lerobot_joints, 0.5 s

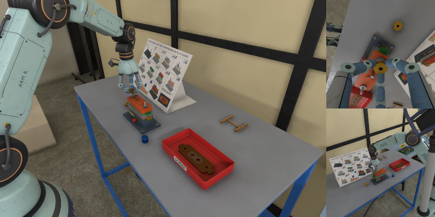R joints -38 30 85 -4 61 32, 442 334 141, 1 0 -100, 99 13 1, 23, tips 0 -19 146, 17 9 145, -18 10 146. Torso joints 307. Base. Camera 201 -495 568, 36 76 -53, 89 -45 -4
{"j1.pos": -37.5, "j2.pos": 29.8, "j3.pos": 84.7, "j4.pos": -4.4, "j5.pos": 60.6, "j6.pos": 31.8, "grip.pos": 16, "thumb_x.pos": 0.0, "thumb_y.pos": -18.8, "thumb_z.pos": 145.5, "index_x.pos": 16.6, "index_y.pos": 9.3, "index_z.pos": 145.5, "middle_x.pos": -18.0, "middle_y.pos": 10.3, "middle_z.pos": 145.7, "t1.pos": 307.1, "forward.pos": 0.0, "left.pos": 0.0, "turn_left.pos": 0.0}

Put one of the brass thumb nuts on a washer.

{"j1.pos": -37.3, "j2.pos": 29.6, "j3.pos": 85.4, "j4.pos": -4.1, "j5.pos": 59.9, "j6.pos": 8.8, "grip.pos": 6, "thumb_x.pos": 0.0, "thumb_y.pos": -10.0, "thumb_z.pos": 141.8, "index_x.pos": 6.5, "index_y.pos": 3.7, "index_z.pos": 140.3, "middle_x.pos": -5.0, "middle_y.pos": 3.3, "middle_z.pos": 138.7, "t1.pos": 307.2, "forward.pos": 0.1, "left.pos": -0.1, "turn_left.pos": 0.0}
